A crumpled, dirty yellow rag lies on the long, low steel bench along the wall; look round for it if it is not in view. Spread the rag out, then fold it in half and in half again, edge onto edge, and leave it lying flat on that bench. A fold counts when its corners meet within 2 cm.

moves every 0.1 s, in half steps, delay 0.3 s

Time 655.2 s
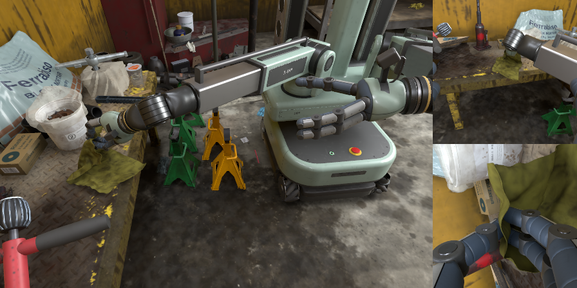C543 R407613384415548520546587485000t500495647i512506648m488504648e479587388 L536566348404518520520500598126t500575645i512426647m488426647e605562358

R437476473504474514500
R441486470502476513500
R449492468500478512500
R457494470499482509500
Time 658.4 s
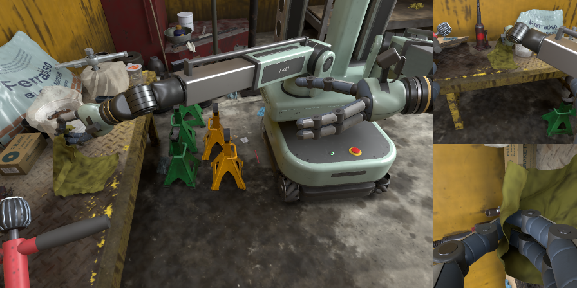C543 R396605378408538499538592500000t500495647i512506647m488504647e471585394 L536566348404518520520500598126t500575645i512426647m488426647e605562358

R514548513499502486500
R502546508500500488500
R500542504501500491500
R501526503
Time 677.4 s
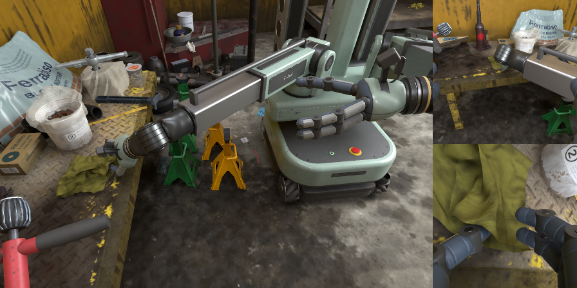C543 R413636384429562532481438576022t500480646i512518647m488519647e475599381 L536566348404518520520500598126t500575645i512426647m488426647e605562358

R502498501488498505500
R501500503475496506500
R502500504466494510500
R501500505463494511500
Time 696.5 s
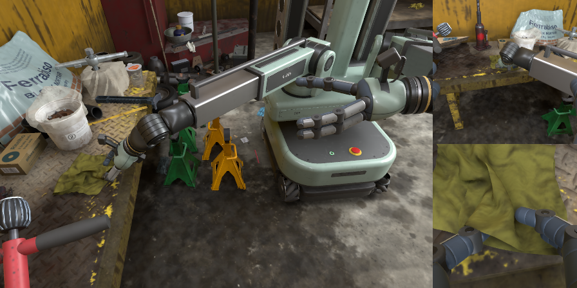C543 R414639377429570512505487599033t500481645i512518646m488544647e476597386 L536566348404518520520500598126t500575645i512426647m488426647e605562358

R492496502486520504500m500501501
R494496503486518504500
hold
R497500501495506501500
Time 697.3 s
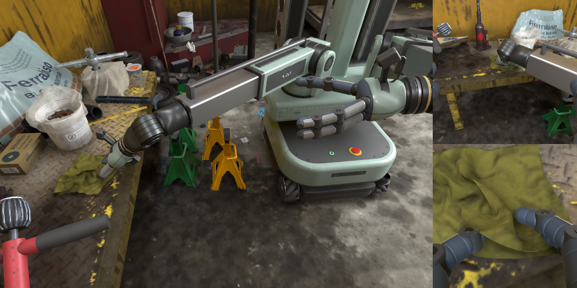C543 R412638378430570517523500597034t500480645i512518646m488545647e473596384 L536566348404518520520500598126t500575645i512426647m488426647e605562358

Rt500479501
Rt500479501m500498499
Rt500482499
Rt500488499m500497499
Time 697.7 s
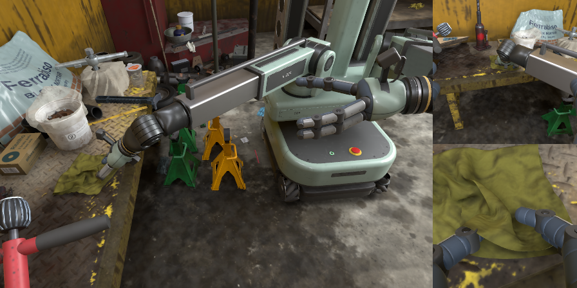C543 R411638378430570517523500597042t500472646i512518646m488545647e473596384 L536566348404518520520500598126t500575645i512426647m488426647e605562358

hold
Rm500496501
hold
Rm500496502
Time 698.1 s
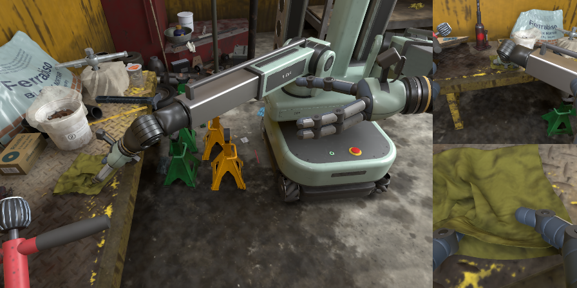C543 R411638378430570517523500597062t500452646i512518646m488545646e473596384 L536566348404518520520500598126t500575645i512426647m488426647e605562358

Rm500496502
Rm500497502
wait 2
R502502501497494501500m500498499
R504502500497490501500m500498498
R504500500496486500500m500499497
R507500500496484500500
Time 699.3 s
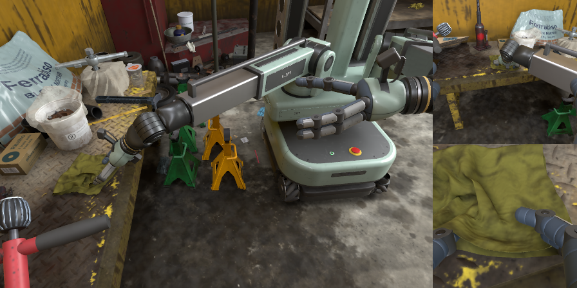C543 R412638378429570512517501599064t500450645i512518646m488544645e474596387 L536566348404518520520500598126t500575645i512426647m488426647e605562358

Rm500498503
Rm500499503
Rm500500502
Rm500501500
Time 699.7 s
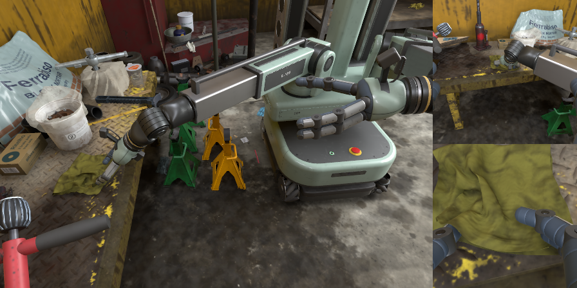C543 R413637378429570506510502600064t500450645i512518646m488544646e476596390 L536566348404518520520500598126t500575645i512426647m488426647e605562358

Rt500494501m500502498
Rt500497502m500506496
Rt500497502m500507496
Rt500496501m500507496
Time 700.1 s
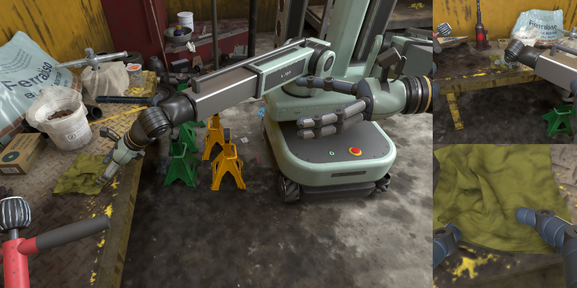C543 R413637378429570506509502600064t500450645i512518646m488543648e476596390 L536566348404518520520500598126t500575645i512426647m488426647e605562358

Rt500494501m500504498
Rt500493500m500499501
Rt500493500m500496503
Rt500493499m500495503
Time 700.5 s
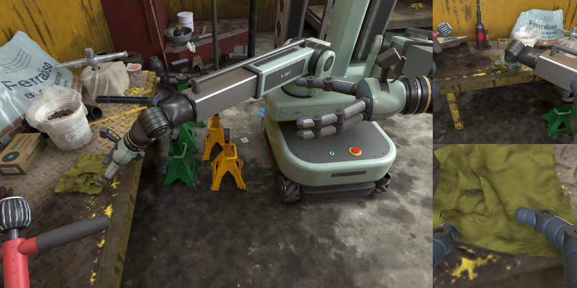C543 R413638378429570505509502600072t500444647i512518646m488549644e476596390 L536566348404518520520500598126t500575645i512426647m488426647e605562358

Rt500493499m500493503
Rt500493499m500490503
Rt500494499m500489502
Rt500494499m500488501
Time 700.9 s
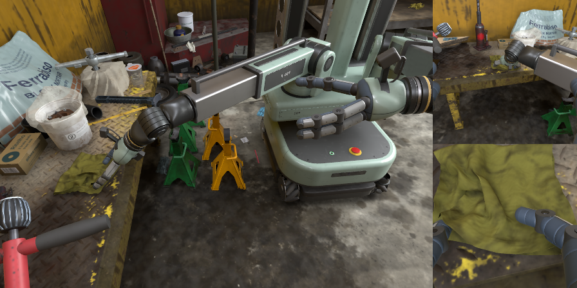C543 R413637378429570505509502600080t500436647i512518646m488548646e476596391 L536566348404518520520500598126t500575645i512426647m488426647e605562358

Rt500494498m500491499
Rt500494498m500495498
Rt500494498m500503497
Rt500495498m500508496
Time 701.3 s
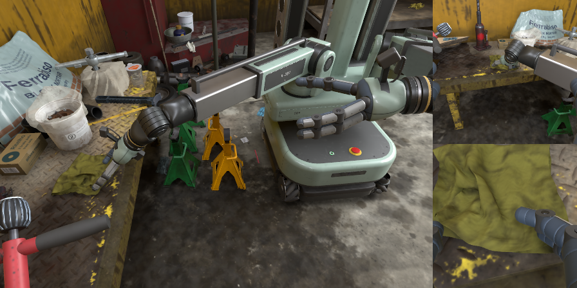C543 R413637378429570506509502600084t500428646i512518646m488539648e476596390 L536566348404518520520500598126t500575645i512426647m488426647e605562358

Rt500495498m500511497
Rt500495498m500516499
Rm500506501
Rt500496498m500499502
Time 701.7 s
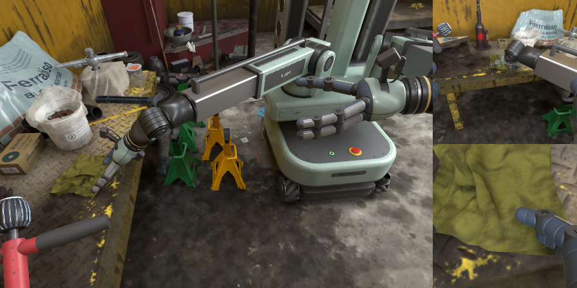C543 R413638378429570505509502600091t500421644i512518646m488541645e476596390 L536566348404518520520500598126t500575645i512426647m488426647e605562358

Rt500498499m500494502
Rm500490503
Rm500490503
Rt500501500m500490502
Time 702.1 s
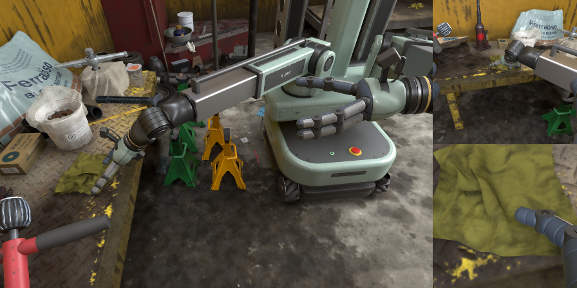C543 R413638378429570505509502600100t500416641i512518646m488549645e476596391 L536566348404518520520500598126t500575645i512426647m488426647e605562358

Rm500490501
Rm500492500
Rm500497498
Rt500499500m500502497
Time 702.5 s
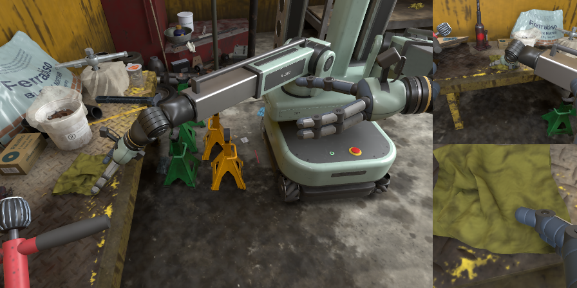C543 R413637378429570505509502600097t500416641i512518646m488542648e476596390 L536566348404518520520500598126t500575645i512426647m488426647e605562358

Rm500507496
Rm500510497
Rm500514498
Rm500506501
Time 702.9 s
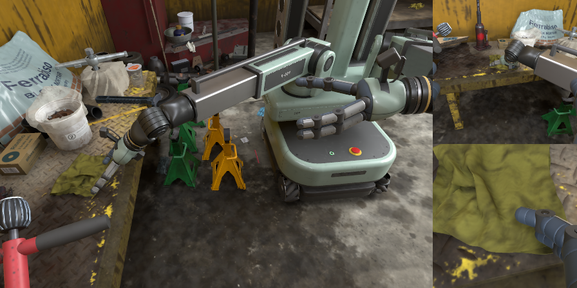C543 R413637378429570505509502600096t500415641i512518646m488539646e476596390 L536566348404518520520500598126t500575645i512426647m488426647e605562358

Rm500499502
Rm500494502
Rm500491503
Rm500490503
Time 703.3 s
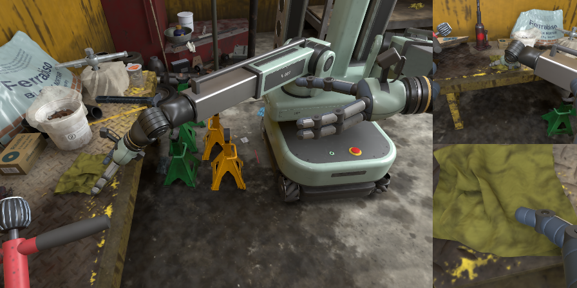C543 R413638378429570505509502600102t500415641i512518646m488551644e476596391 L536566348404518520520500598126t500575645i512426647m488426647e605562358

Rm500490503
Rm500490501
hold
Rm500496498
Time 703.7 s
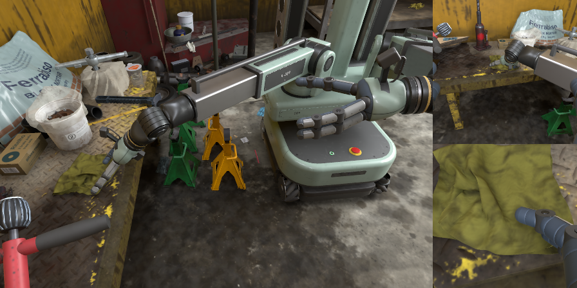C543 R413637378429570505509502600098t500415641i512518646m488544648e476596391 L536566348404518520520500598126t500575645i512426647m488426647e605562358

Rm500502497
Rm500507496
Rm500509497
Rm500513498
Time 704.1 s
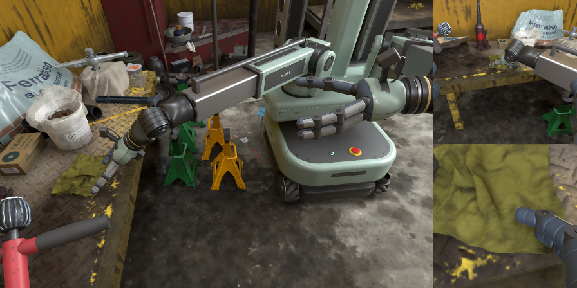C543 R413637378429570505509502600096t500415641i512518646m488538647e476596390 L536566348404518520520500598126t500575645i512426647m488426647e605562358

Rm500506501
Rm500500502
Rm500495502
Rm500491503
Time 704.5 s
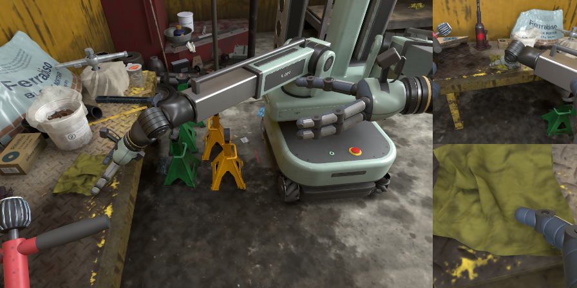C543 R413638378429570505509502600101t500415641i512518646m488548644e476596390 L536566348404518520520500598126t500575645i512426647m488426647e605562358

Rm500490503
Rm500490502
Rm500489501
Rm500492500
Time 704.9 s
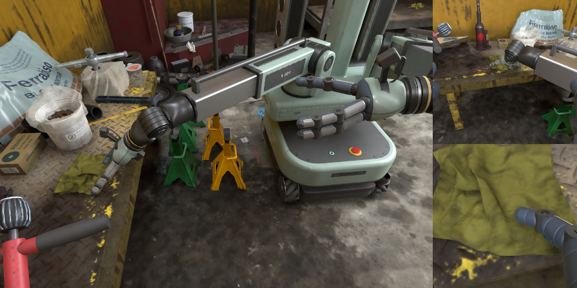C543 R413637378429570505509502600099t500415641i512518646m488546647e476596391 L536566348404518520520500598126t500575645i512426647m488426647e605562358

Rm500496498
Rm500502497
Rm500507496
Rm500510497
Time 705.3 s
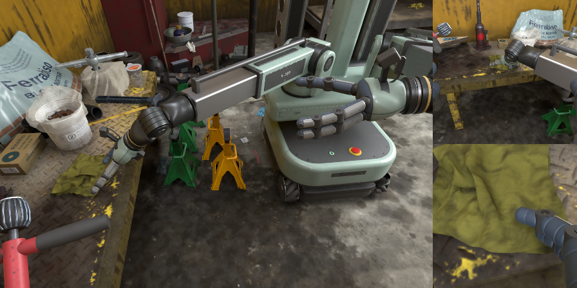C543 R413637378429570506509502600096t500415641i512518646m488539648e476596390 L536566348404518520520500598126t500575645i512426647m488426647e605562358

Rm500515498
Rm500506501
Rm500499502
Rm500494502
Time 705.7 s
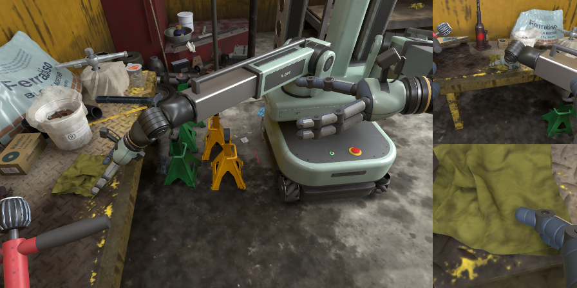C543 R413638378429570505509502600099t500415641i512518646m488545644e476596390 L536566348404518520520500598126t500575645i512426647m488426647e605562358

Rm500490503
Rm500490503
Rm500490503
Rm500490502
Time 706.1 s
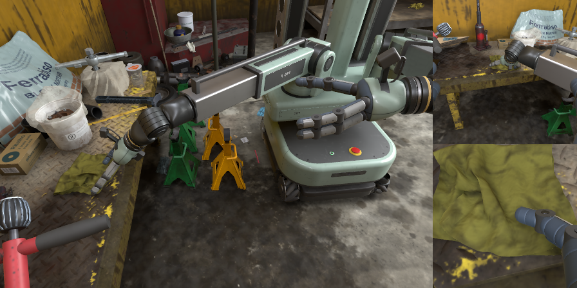C543 R413638378429570505509502600100t500415641i512518646m488548646e476596391 L536566348404518520520500598126t500575645i512426647m488426647e605562358

Rm500493500
Rm500496498
Rm500503497
Rm500507496
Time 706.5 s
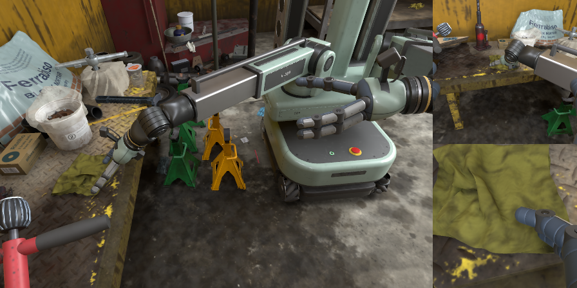C543 R413637378429570506509502600097t500415641i512518646m488541649e476596390 L536566348404518520520500598126t500575645i512426647m488426647e605562358

Rm500508496
Rm500512497
Rm500507500
Rm500500502
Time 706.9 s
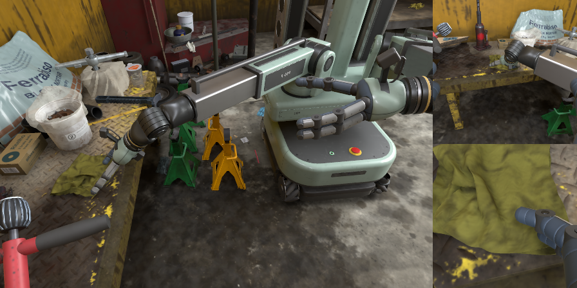C543 R413638378429570505509502600098t500415641i512518646m488542645e476596390 L536566348404518520520500598126t500575645i512426647m488426647e605562358

Rm500496503
Rm500494502
Rm500491503
Rm500490503
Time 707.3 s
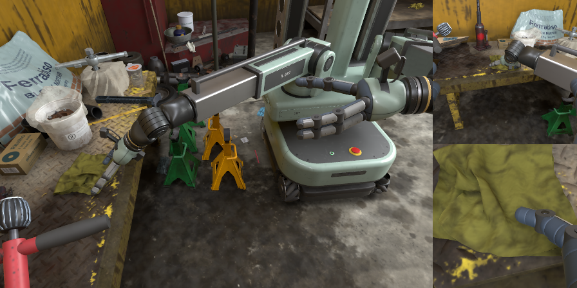C543 R413638378429570505509502600101t500415641i512518646m488549645e476596391 L536566348404518520520500598126t500575645i512426647m488426647e605562358

Rm500490502
Rm500490501
R501496498m500493499
R501486498m500498498
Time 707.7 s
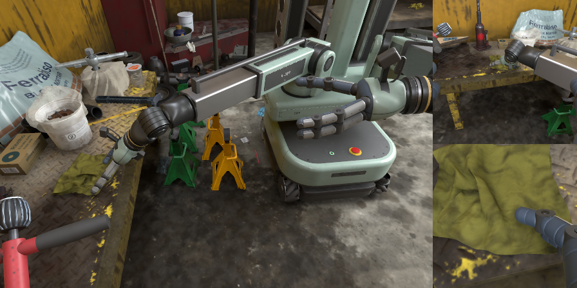C543 R413637378429570505509502600098t500415641i512518646m488543648e476596390 L536566348404518520520500598126t500575645i512426647m488426647e605562358

R503472499m500505496
R509454501m500507498
R515452502m500506500
R513466501
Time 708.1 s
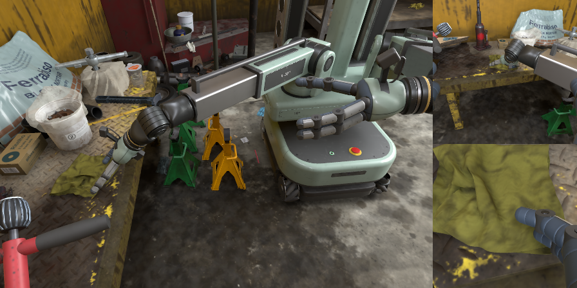C543 R413636378429570505509502600095t500415641i512518646m488537647e476595390 L536566348404518520520500598126t500575645i512426647m488426647e605562358

hold
hold
hold
R493498500502498501500t500508503i500513501m500498500
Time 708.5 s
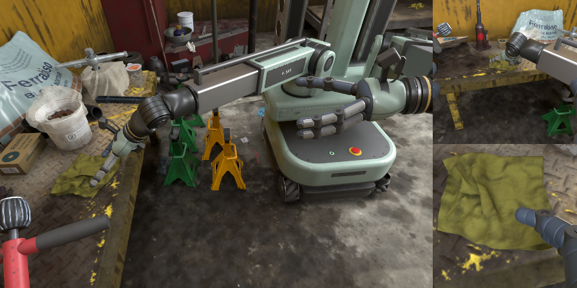C543 R415630378429570505509502600099t500415641i512518646m488544646e478590391 L536566348404518520520500598126t500575645i512426647m488426647e605562358

R486502501503494499500t500522504i500524500
R479504500504492500500
R478504499504492500500t500517501
R478504499504492500500t500520500m500499500
R477506500504492500500t500520500
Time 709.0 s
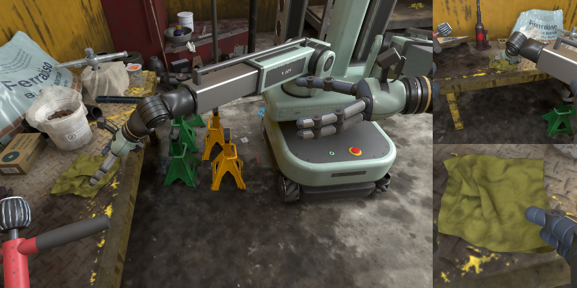C543 R414630378429570504507501600092t500429645i512532647m488543646e477590391 L536566348404518520520500598126t500575645i512426647m488426647e605562358

R477506500504490500500t500512500i500496500m500494500
R478504499503490499500i500501500m500499500
R478504499503490499500t500502500i500501500
R479504500503490499500t500503500i500502500
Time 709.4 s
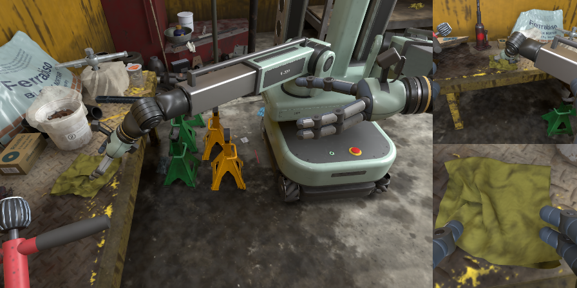C543 R410632378428570503503498600073t500452646i512542647m488542646e473591391 L536566348404518520520500598126t500575645i512426647m488426647e605562358

R478504499503492502500t500507500i500494500m500495500
R478504499503492502500t500502500i500501500m500501500
R478504499504492500500i500501500
R479504500504492500500
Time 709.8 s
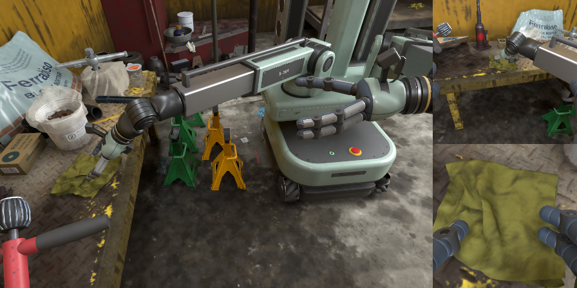C543 R406633377429570500497496600068t500456646i512542647m488541646e470592392 L536566348404518520520500598126t500575645i512426647m488426647e605562358

R486502501
R493500500500496500500
R498498499500498500500
R500498500
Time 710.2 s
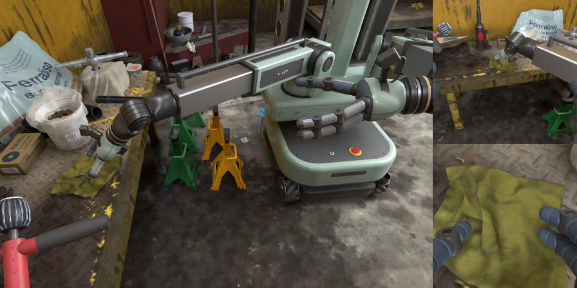C543 R402634377428570499492494600067t500457646i512541647m488541646e466593393 L536566348404518520520500598126t500575645i512426647m488426647e605562358

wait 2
R502504501
R502510501
R503516499
R501516498
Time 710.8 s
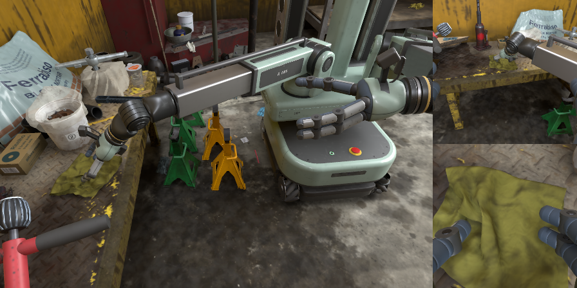C543 R401634377428570498491494599067t500457646i512541647m488541646e465593393 L536566348404518520520500598126t500575645i512426647m488426647e605562358

R501516498
R500512500
hold
R502504501
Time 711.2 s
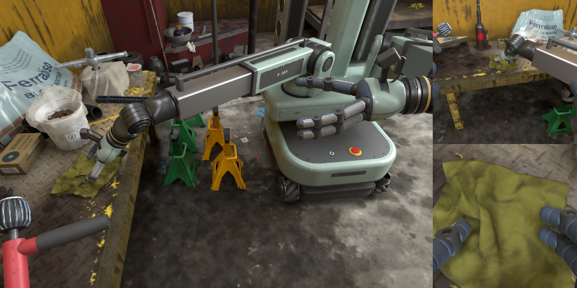C543 R401637377428570498491494599067t500457646i512541647m488541646e465595393 L536566348404518520520500598126t500575645i512426647m488426647e605562358

hold
R502504501498500499500m500501501
hold
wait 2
R502504501497500501500
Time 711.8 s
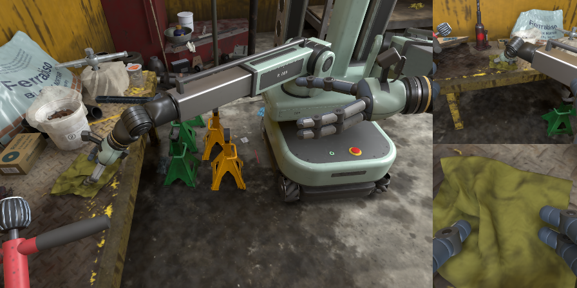C543 R401638377428570498491493599067t500457646i512541647m488541646e465597393 L536566348404518520520500598126t500575645i512426647m488426647e605562358

R501504503496498500500
hold
Rm500501501
Rm500502501
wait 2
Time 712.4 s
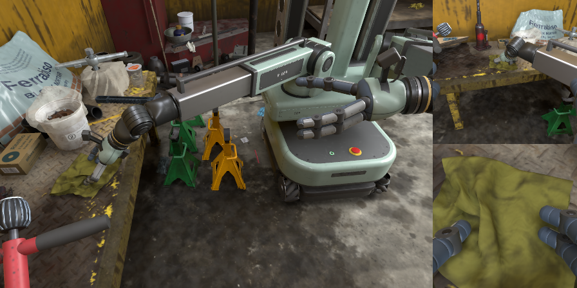C543 R401638377428569497490494599067t500457646i512541647m488541646e466597394 L536566348404518520520500598126t500575645i512426647m488426647e605562358

Rt500486500
hold
Rt500487500
Rt500490500
Rt500492500
hold
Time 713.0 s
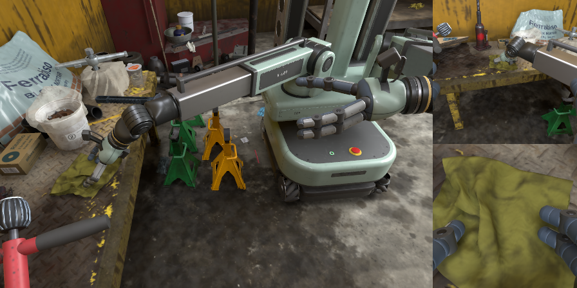C543 R402638377428569497490495599076t500448646i512541647m488541647e466597394 L536566348404518520520500598126t500575645i512426647m488426647e605562358

hold
hold
hold
R500504500501500498500
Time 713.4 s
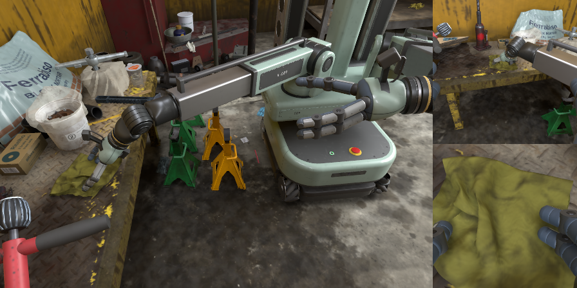C543 R402638377428569497490495599087t500437646i512541647m488541647e466597394 L536566348404518520520500598126t500575645i512426647m488426647e605562358

R500504500503498499500
R498504499504488498500
R499502502502478497500
R499502502500470496500
R498502503499466497500
R497502501499464497500
